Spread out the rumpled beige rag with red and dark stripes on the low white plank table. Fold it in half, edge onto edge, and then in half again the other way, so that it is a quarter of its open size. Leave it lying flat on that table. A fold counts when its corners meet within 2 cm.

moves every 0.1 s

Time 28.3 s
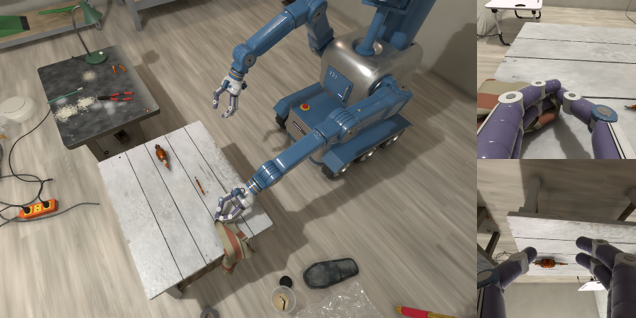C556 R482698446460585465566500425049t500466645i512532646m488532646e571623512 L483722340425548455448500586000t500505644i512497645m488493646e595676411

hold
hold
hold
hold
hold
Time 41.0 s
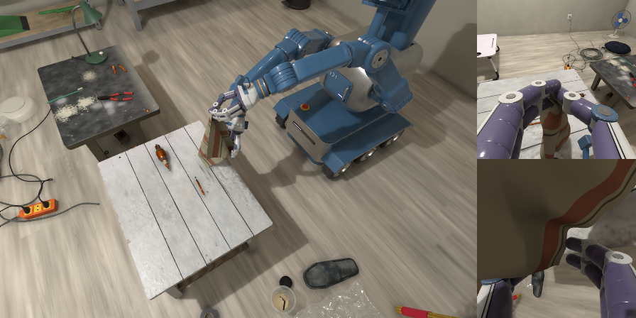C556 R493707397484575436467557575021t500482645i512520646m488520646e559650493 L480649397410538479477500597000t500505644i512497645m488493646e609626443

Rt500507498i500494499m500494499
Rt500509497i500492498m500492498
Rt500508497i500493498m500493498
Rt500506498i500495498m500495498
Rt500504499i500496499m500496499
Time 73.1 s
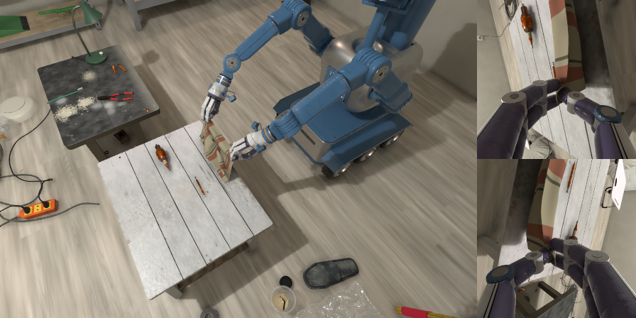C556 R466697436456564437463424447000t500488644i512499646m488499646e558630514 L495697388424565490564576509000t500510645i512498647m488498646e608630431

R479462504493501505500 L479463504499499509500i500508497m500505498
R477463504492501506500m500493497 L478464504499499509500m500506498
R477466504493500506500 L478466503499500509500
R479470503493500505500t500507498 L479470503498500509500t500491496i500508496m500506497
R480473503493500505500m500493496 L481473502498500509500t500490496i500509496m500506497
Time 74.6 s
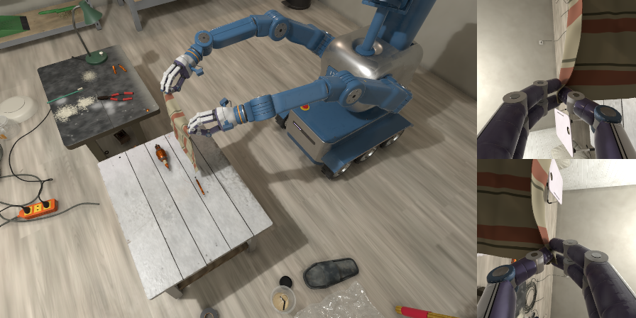C556 R433662437445526421485403478000t500488644i512499646m488499646e540646521 L462661389404527488527596504000t500510646i512498647m488499646e594650429

R498496502
R502498502 L504499502
hold
L507501502500500501500
hold
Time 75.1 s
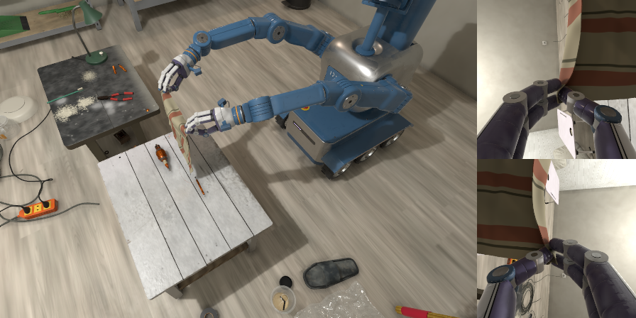C556 R432661437445524420487403480000t500488644i512499646m488499646e539649520 L460661389404525488524597504000t500510646i512498647m488499646e592655427

L507500503
hold
hold
hold
hold
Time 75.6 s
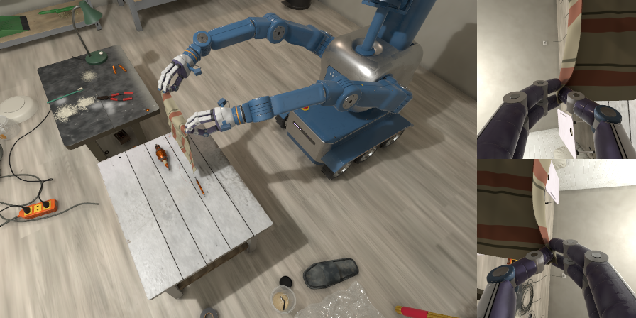C556 R432661437445524420487403480000t500488644i512499646m488499646e539649520 L460661389404525488524597504000t500510646i512498647m488499646e592655428

hold
hold
hold
hold
hold
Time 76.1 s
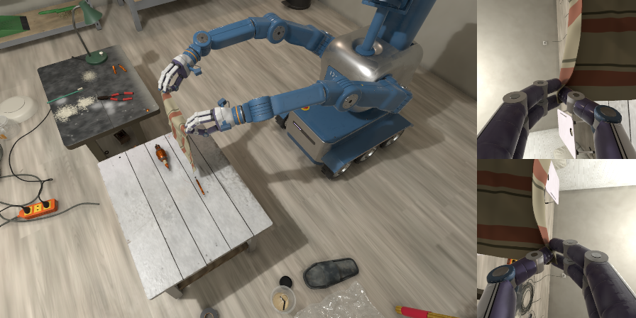C556 R432661437445524420487403480000t500488644i512499646m488499646e539649520 L460661389404525488524597504000t500510646i512498647m488499646e592655428

hold
hold
hold
hold
hold
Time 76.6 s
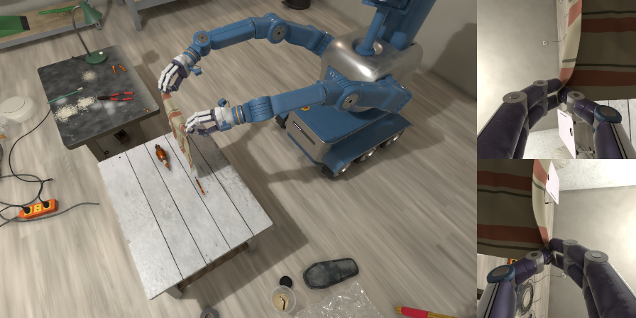C556 R432661437445524420487403480000t500488644i512499646m488499646e539649520 L460661389404525488524597504000t500510646i512498647m488499646e592655428

hold
hold
hold
hold
hold
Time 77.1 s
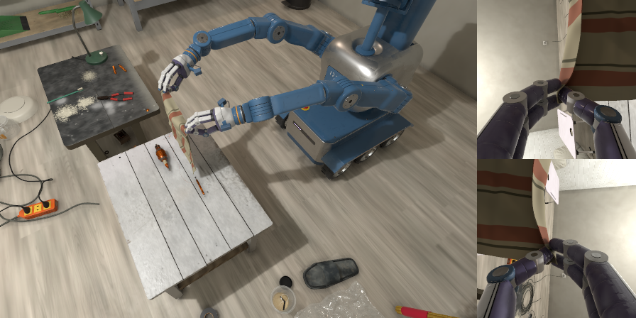C556 R432661437445524420487403480000t500488644i512499646m488499646e539649520 L460661389404525488524597504000t500510646i512498647m488499646e592655428

hold
hold
hold
hold
hold
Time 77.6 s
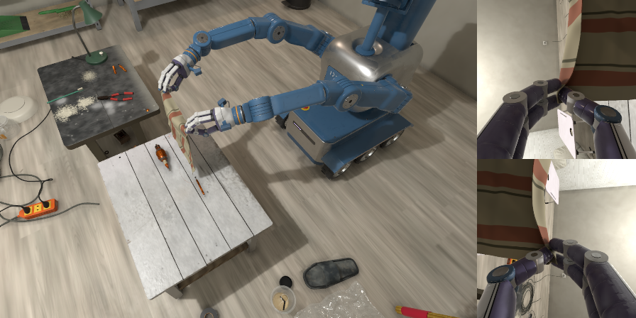C556 R432661437445524420487403480000t500488644i512499646m488499646e539649520 L460661389404525488524597504000t500510646i512498647m488499646e592655428

hold
R506507503501500499500 L509508504500500499500
R507514504502501498500 L511515505500500497500
R509519506503501497500 L512520506500500495500
R510521506505501496500 L513523507500500494500
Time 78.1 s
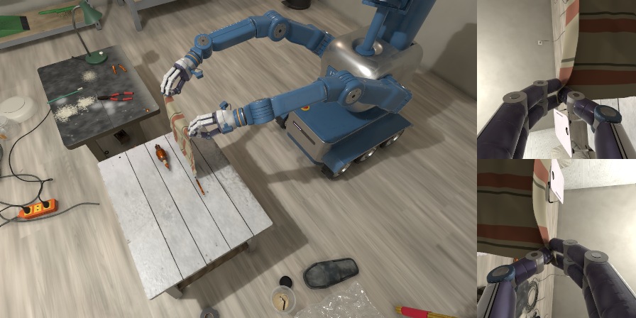C556 R434667438445528422483404477000t500488644i512499646m488499646e540647521 L462667390405529488529596504000t500510646i512498647m488499646e594651429

R512524507506500496500 L515526508501500493500
R516527509507500495500 L518528510501500492500
R520529511508499494500 L521530512501500490500
R522531513510499493500 L523531514501500489500
R524532514510500493500 L525533515502501489500
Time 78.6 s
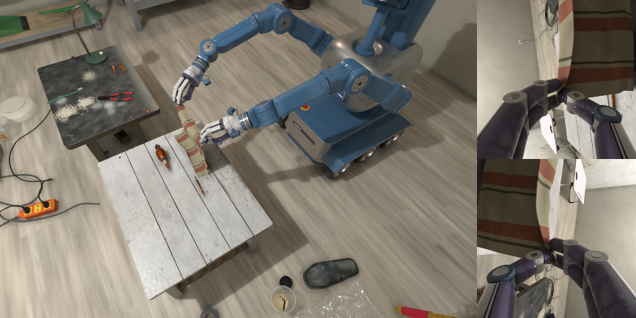C556 R440681442449543426475410465000t500488644i512499646m488499646e543640523 L469681394410543488542590505000t500510646i512498647m488499646e597642434

R525532515510500493500 L526533516502501489500
R527531515510499494500 L527533517501501489500
R528532516510499494500 L528533518501501488500
R531533518510499493500 L531534518502502488500
R531532518509498493500 L531532519502503489500
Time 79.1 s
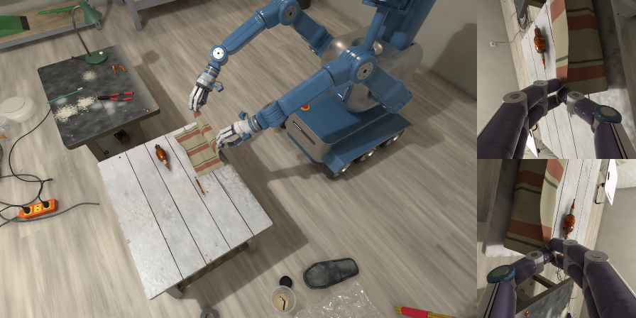C556 R455700451456562435465422449000t500488644i512499646m488499646e548632526 L484700403421561492561579507000t500510645i512498647m488499646e601635440

R531531518508497494500 L531531519503504489500
R530528517508498495500 L530529518503505490500
R529526517507498495500 L529527517504505492500
R527524516506498496500 L527525517505506493500
R527524516506498496500 L527524516506506494500
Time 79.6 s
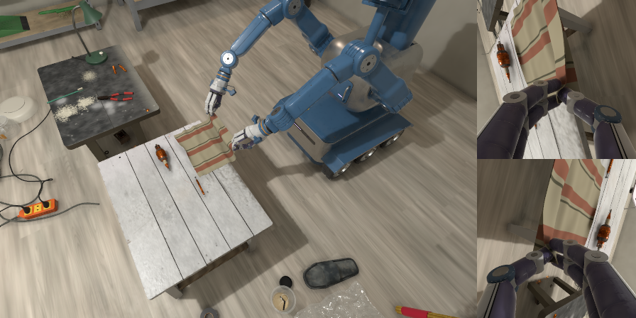C556 R470714460463573442461431439000t500488644i512499646m488499646e552628529 L498715412431572502572569505000t500510645i512498647m488499646e603632444

R526522515505499497500 L526523515505506494500
R525520515504499497500 L525520515505505495500
R523519513504499497500 L522519514504505496500
R519515510504499498500 L519515511503504498500
R515512508503499499500 L515512509503503499500
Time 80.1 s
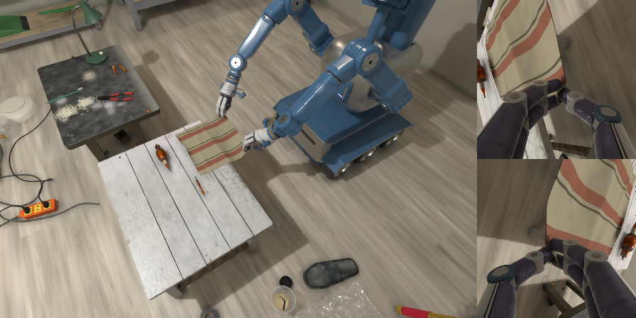C556 R480723466467578446459437433000t500488644i512499646m488499646e554625531 L509724418436576512577564504000t500510645i512498647m488499646e604630445

R509506505 L509506505
hold
hold
hold
hold
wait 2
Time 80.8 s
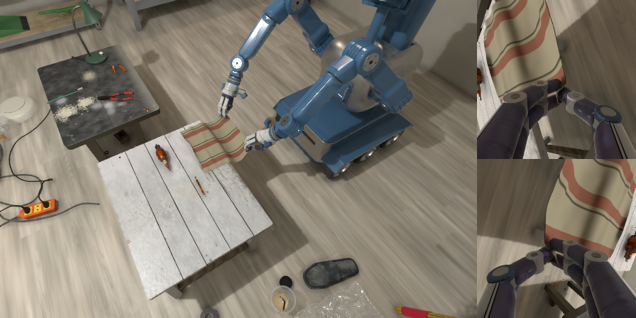C556 R482725467468579447459438433000t500488644i512499646m488499646e555625531 L511726419437576514577564504000t500510645i512498647m488499646e604630444

R501500501
hold
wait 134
R499486501498499500500 L499487501500501501500
R496473501497499501500 L497473501501501503500
R494463501496499503500 L495461501500501505500
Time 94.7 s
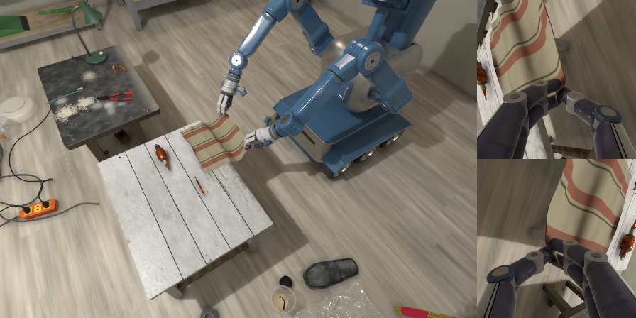C556 R481720467468577445460437434000t500488644i512499646m488499646e555623534 L510721419435575515576565504000t500510645i512498647m488499646e606629445

R493459501495499503500 L494457501500501506500
R492456502494499503500 L493454501499501506500
R491454502494499504500 L493454501499500506500
R490455502494500504500 L492454502499500505500
R490456502494500503500 L491456502499499505500
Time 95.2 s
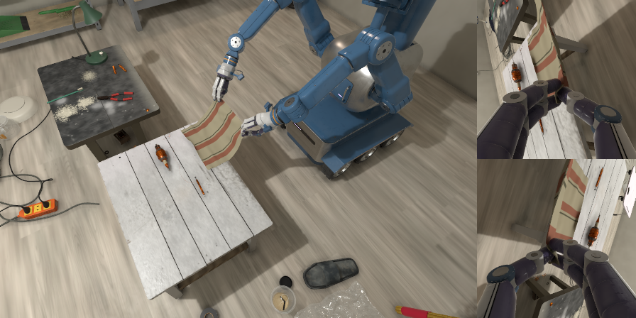C556 R477698467465570438465428440000t500488644i512499646m488499646e560618542 L505698420429568515569572503000t500510645i512498647m488499646e613622448

R488457502494500503500 L489457501499499506500
R486457502494500504500 L487457502499499507500
R484458502493501504500 L485458502500499507500
R484460502493502504500 L485460503500499507500
R487464503494502504500 L487464503500500507500
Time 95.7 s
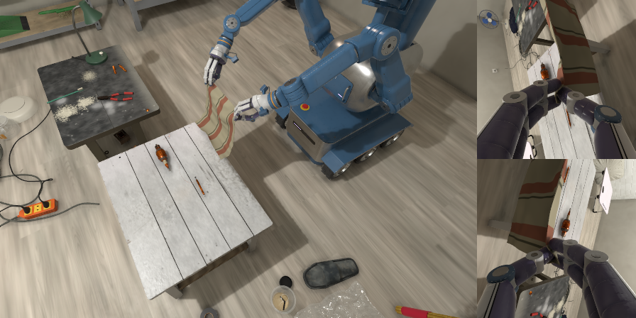C556 R469677468460560431469420448000t500488644i512499646m488499646e562617548 L498677420421560513561579503000t500510645i512498647m488500646e616620450

R490469504495501504500 L490469504500501506500
R494477505496500503500 L494477504500501505500
R497485505497500502500 L497485505500501503500
R499497504499500500500 L499498504501501501500
R499509502 L499510502501501499500
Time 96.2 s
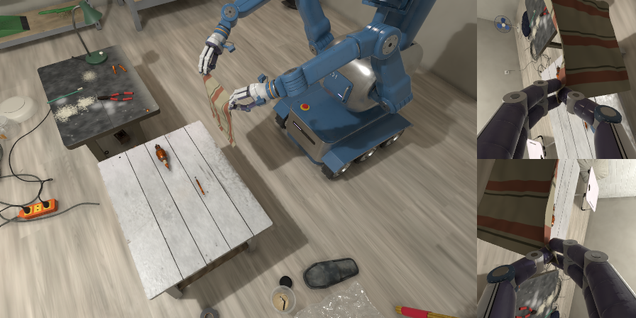C556 R465667470457554428472416453000t500488644i512499646m488499646e562617551 L494667422418555514556583503000t500510645i512498647m488500646e616620451

R497519500501499498500 L498519500501501497500
R495521498502499498500 L495520498501501497500
R487517493501500499500 L488517493500499499500
R479513486500502501500 L480514488498495501500
R470511481498503502500 L471511483496492503500
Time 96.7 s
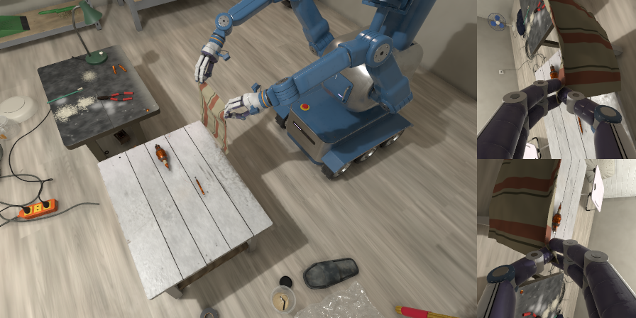C556 R460676467458556429470417452000t500488644i512499646m488499646e556621545 L489676419419557513558581504000t500510645i512498647m488500646e610625447

R465509479497504503500 L466510480494490505500
R465510479496503503500 L466510480494490507500
R468509480495501504500 L469509482494491507500
R471509482495501504500 L472509483495493507500
R473510483495501504500 L474511484497495507500
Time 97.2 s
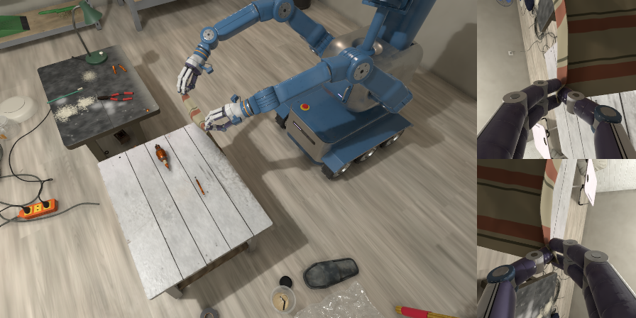C556 R442681456453550427473413458000t500488644i512499646m488499646e543635533 L471681408414550495550587504000t500510645i512498647m488500646e598638441

R477510486495500503500 L478511486498497506500
R481510489495500503500 L482511488499499505500
R484512490496500503500 L484512489499499505500
R486512491496501503500 L487512490499499505500
R489510493496500503500 L491510493499500505500
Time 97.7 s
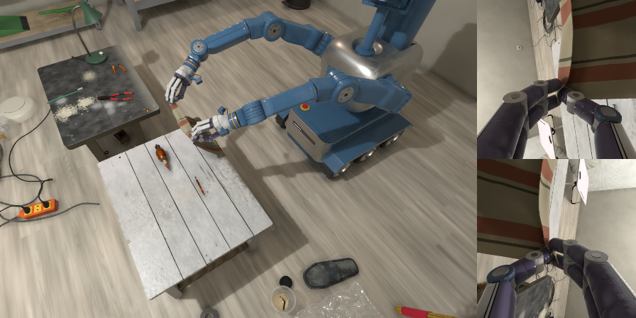C556 R431687449451543424477410464000t500488644i512499646m488499646e535652526 L459687401410543491543590504000t500510645i512498647m488500646e590656434

R493508495497500502500 L496509495
R498505498498500501500 L501505498500500502500
hold
R504499503499500501500
R505499503
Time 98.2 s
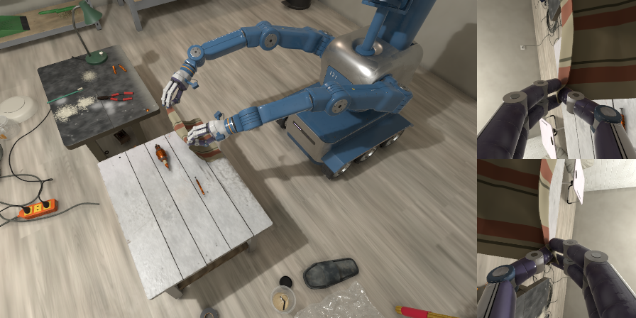C556 R427690447451540422478408467000t500488644i512499646m488499646e532659524 L456689399409540491540592504000t500510645i512498647m488500646e588664431

hold
hold
hold
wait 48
R506507502502500499500 L506508502499499500500
R508515502503501498500 L507516502499499499500
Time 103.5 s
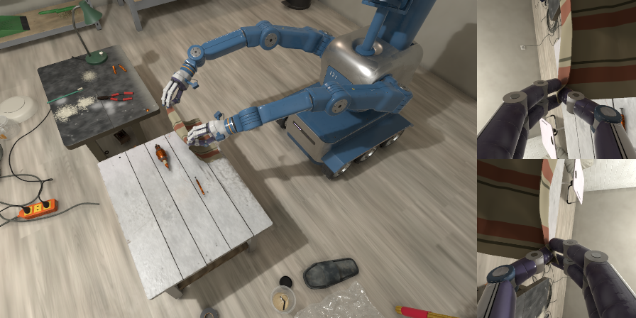C556 R427690447451540423478408467000t500488644i512499646m488499646e532659524 L456690399409540491540592504000t500510645i512498647m488500646e588664431

R509522502504501498500 L508522502499499498500
R510521503505501498500 L509521502500499497500
R512521504506501497500 L511521503500499496500
R514520506506501496500 L513521505501500494500
R517517508506500496500 L517517508501501492500
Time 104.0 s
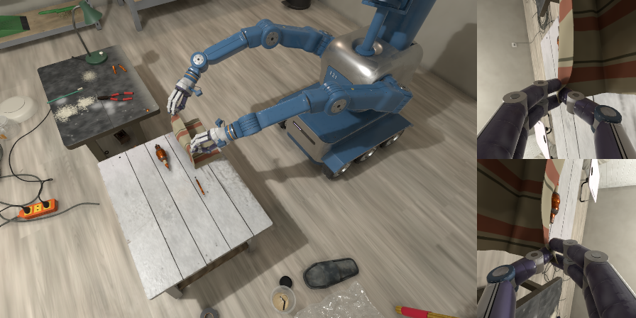C556 R431702448452549428473413459000t500488644i512499646m488499646e534656523 L458702400412546490546589504000t500510645i512498647m488500646e587664432

R518517509506499495500 L519517509502502490500
R519517509507499495500 L520517510502502490500
R518518509508499495500 L520518510501502490500
R519519509508499495500 L521520510501501490500
R519520510508499495500 L520519510501500490500
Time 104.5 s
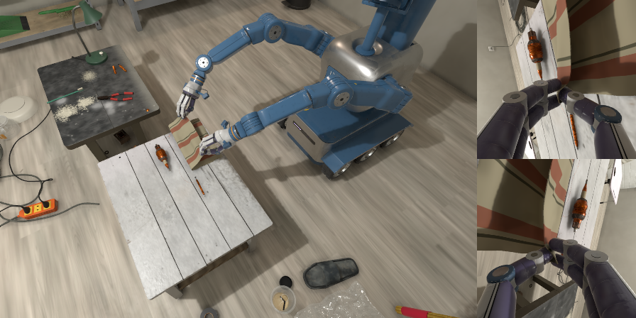C556 R439712452457562434466421448000t500488644i512499646m488499646e536650524 L466712404421561493561579505000t500510645i512498647m488500646e589658434

R518519510507498495500 L519520510501500490500
R517518509507498495500 L517518510501501491500
R515515508506499496500 L515515509501500493500
R513511507505499497500 L514511509501500494500
R511508506504499498500 L512507508500500496500
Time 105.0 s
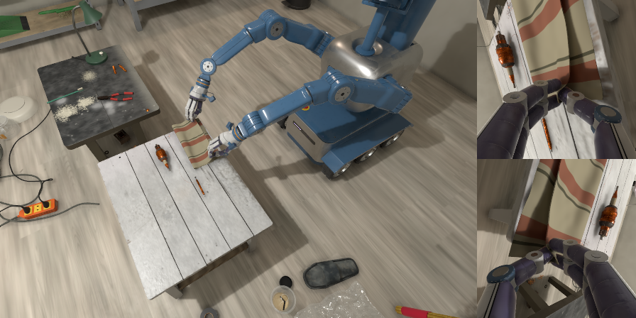C556 R447721457464572440462430439000t500488644i512499646m488499646e537648525 L473721408430571494571570506000t500510645i512498647m488500646e589655437

R509506505504499499500 L510506505500500497500
R506503503 L507504503500500498500
R503501502501500499500
hold
hold
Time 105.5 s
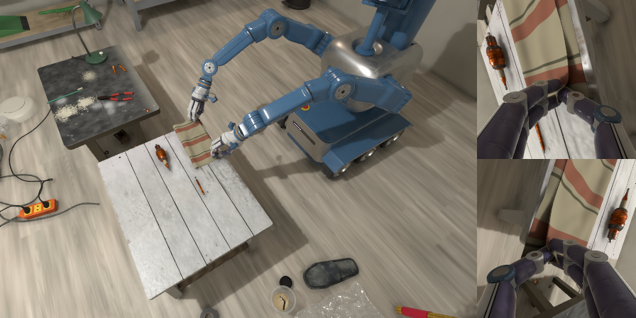C556 R449723458465574443461433436000t500488644i512499646m488499646e538647525 L475723409433574494573568506000t500510645i512498647m488500646e589654438

hold
hold
L502499501
hold
L502499501
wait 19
R504500502i500493497 L504499502
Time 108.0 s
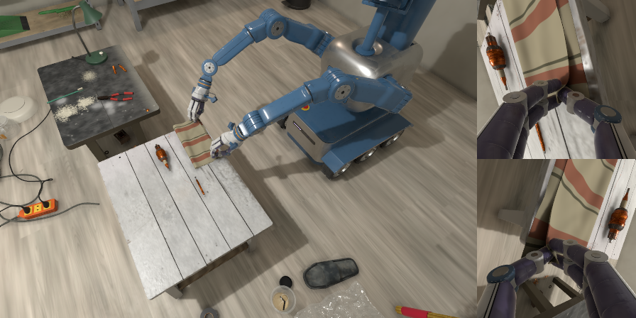C556 R449723458466575443461433436000t500488644i512499646m488499646e538647525 L475723409433574494573568506000t500510645i512498647m488500646e589655438

R506500504499499501500t500505498i500499498m500499498 L506499503501500499500t500493497i500504497m500502498
Rt500500501i500509500m500508500 Lt500500499i500494499m500493500
R503497502t500498502i500514501m500513501 L504497502t500502500i500491499m500490500
R502497500t500493502i500517501m500517501 L503497502t500509501i500486500m500485501
R502496501t500495501i500511501m500512501 L503496502t500506501i500491501m500490501
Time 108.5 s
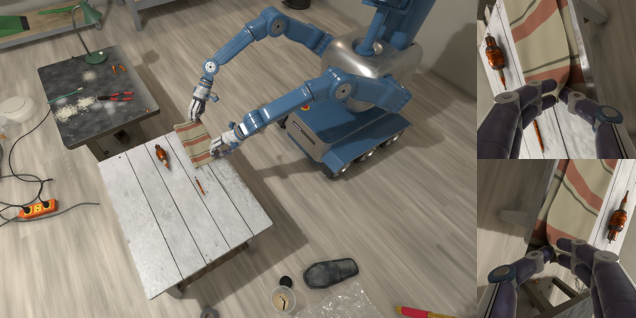C556 R450723459465574442462432436007t500486645i512511646m488510647e538645526 L476723410433574494574567507005t500512645i512490646m488491646e590654439

R501496501t500493500i500509500m500510500 L503497501t500508500i500490500m500490500
R502496502m500505500 L504497501i500495500
R503497503t500494500i500506500m500505500 L505497501t500506500i500493500m500493500
R504497505t500495500i500505500m500505500 L507496502t500505500i500494500
R504497506t500495500i500505500m500505500 L508497502t500506500i500494500m500494500
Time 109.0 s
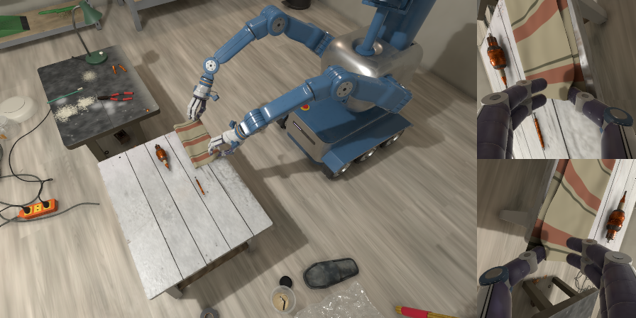C556 R451722459465574442462433436027t500478646i512521647m488521647e539644527 L477722410433574494574567507026t500522646i512479646m488479647e590652439

R505496507t500495500i500505500m500505500 L510497502t500506500i500495500m500495500
R506497509t500495500i500505500m500505500 L511497502t500505500i500495500m500495500
R507497510t500495500i500505500m500505500 L513496502t500505500i500494500m500494500
R507497511t500495500i500505500m500505500 L514496502t500505500i500495500m500495500
R507496512500501500500t500495500i500505500m500505500 L515496502t500505500i500495500m500495500
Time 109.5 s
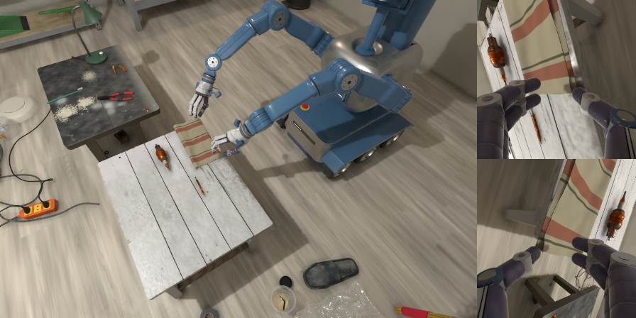C556 R453720464465574442463432436041t500470646i512528647m488528647e540640531 L482720410433574494574567507041t500530646i512471646m488471647e593646441

R502495514501503502500m500504500 L519491501503500499500
R497495514503504504500 L524485500507499498500
R494495513504505506500 L526482497509499498500
R494496510503505506500 L525482495510498500500
R495500502504504506500 L521482491511497502500
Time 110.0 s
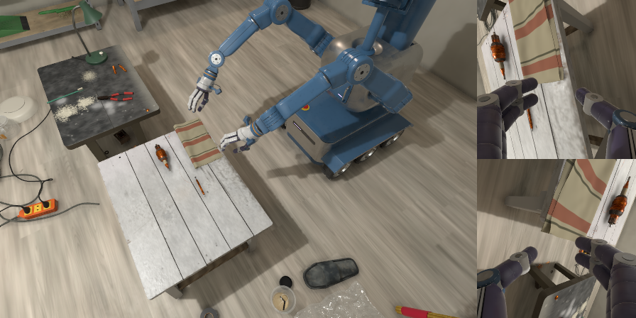C556 R451718470456573448463432436048t500467646i512532647m488532647e542636534 L492714409434575501575565516048t500533646i512468646m488468647e600636441

R495504495506502507500 L518482487512496503500
R492509487507501509500 L517483483513495504500
R489511484506501509500 L517485482514494504500
R488515481505501509500 L517486481514493504500
R488514481505500509500 L516486482514493504500
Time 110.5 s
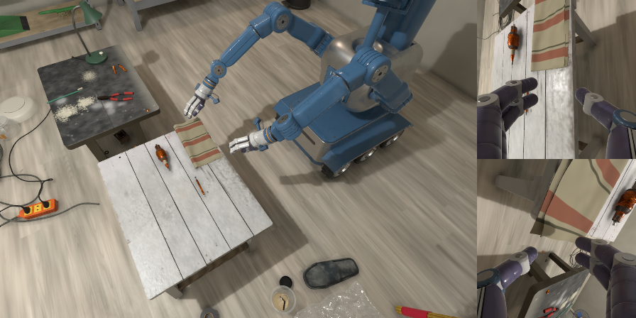C556 R446723464445571456470435430048t500467646i512532647m488532647e542641524 L501705400429569512568563538048t500533646i512468646m488468647e608630431

R489513483504499507500 L513488485513495504500
R491509487503499505500 L510490488511496504500
R496505493502499503500 L507495493
L504497498502499501500
L501499501
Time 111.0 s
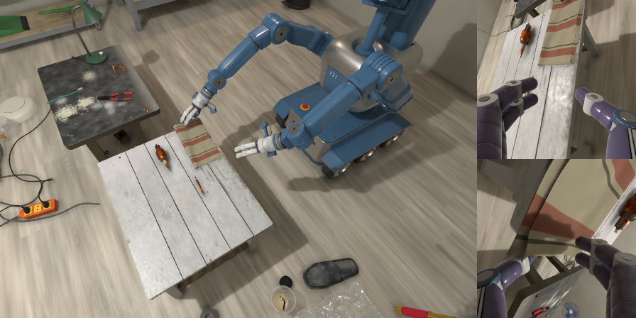C556 R441728458440569459476437426048t500467646i512532647m488532647e540648518 L505702395425563517562560551048t500533646i512468646m488468647e613629424

hold
Rt500501500i500499500m500499500
R504501500499502500500t500504499i500497499m500496499
R508503500498504499500t500505500i500496500m500495500
R508504499498504498500t500503500i500497500m500497500
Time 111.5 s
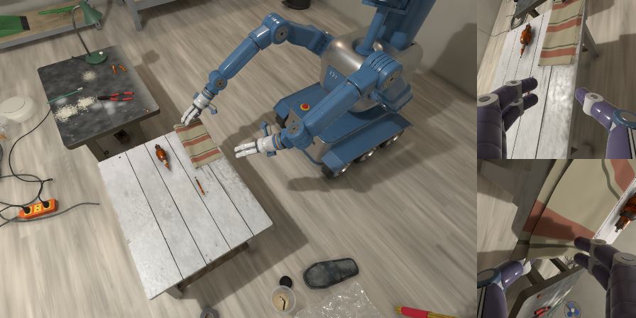C556 R443728458440569460474436428043t500470645i512530646m488529646e541647517 L504702395425563517562560551048t500533646i512468646m488468647e613629424

R505502500498504498500t500504500i500496500m500496500
R503501500t500501500i500499500m500499500
R501498499t500505499i500496499m500496499
R500497498t500504500i500495500m500495500
R500497498t500504500
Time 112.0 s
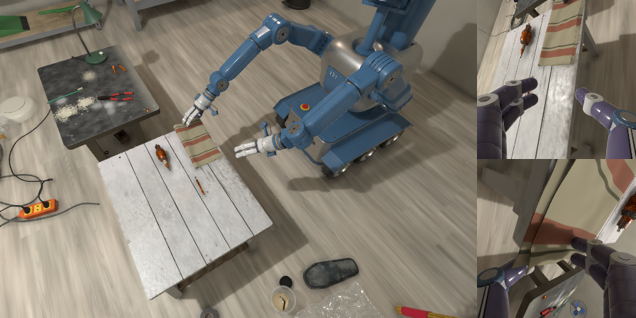C556 R443729457440570461470435430033t500475645i512525646m488525646e542647516 L504702395425563517562560551048t500533646i512468646m488468647e613629424

R501497499t500503501i500496501m500496501
R501497499t500504500i500496500m500496500
R500496499t500504500i500495500m500495500
R500497498t500505500i500495500m500495500
R500497498t500505500i500495500m500495500
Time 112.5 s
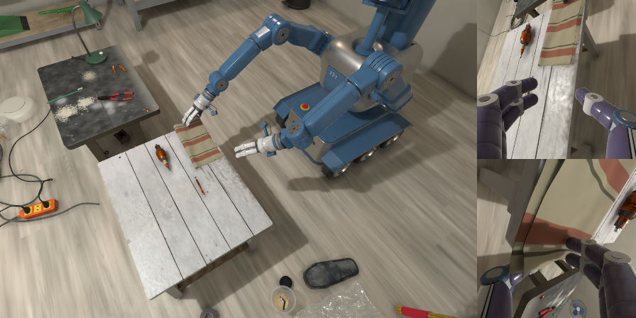C556 R443728456440570461470435430021t500480645i512519647m488518647e542648516 L504702395425563517562560551048t500533646i512468646m488468647e613629424

R501497499t500504500i500495500m500495500
R501496499t500505500i500495500m500495500
R500496499t500505500i500495500m500495500
R500496498t500503499i500498499m500498499
R500497498t500507497i500495498m500495498
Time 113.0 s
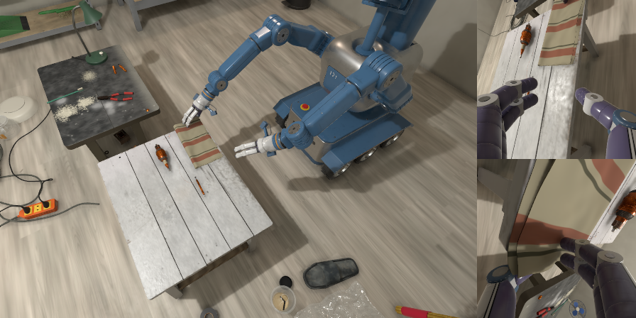C556 R442727455440570461470435430011t500485646i512512647m488512647e542648515 L504702395425563517562560551048t500533646i512468646m488468647e613629424

R500496497t500511496i500493498m500493498
R500496497499500500500t500509497i500495499m500495499
R501496497t500511496i500496499m500495499
R502496498500499500500t500513495i500496498m500496498
R503492496502497502500
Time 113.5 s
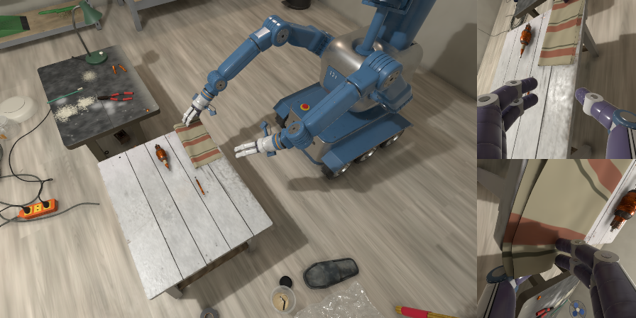C556 R442726454440570461470435430003t500485646i512506644m488505644e542649515 L504702395425563517562560551048t500533646i512468646m488468647e613629424

R503487495504494504500m500498499
R505482493505492506500
R506482493506490506500i500499500
R506480492507489507500
R505483494508489507500t500504498i500500501m500499500
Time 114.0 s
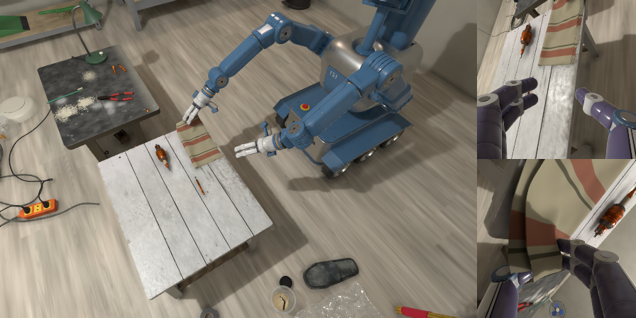C556 R443719451439568459487441420000t500491644i512506644m488505644e544645514 L504701395425563517562560551048t500533646i512468646m488468647e613629424

R506482491509488508500t500501500i500501501m500501501
R508481489510487508500
R510482485511487509500
R512481482512486510500t500502499
R513482481511486510500m500499500
